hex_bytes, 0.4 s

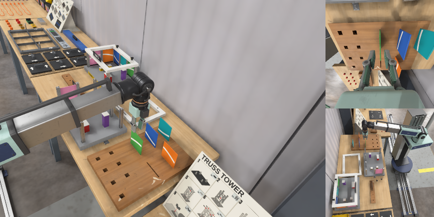R -12 666 698, 0 100 0, 78 0 63, 24. Base. Camera 805, 9 61 78, 99 -15 0

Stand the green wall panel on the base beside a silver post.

7EF805876803803816BFF800800800
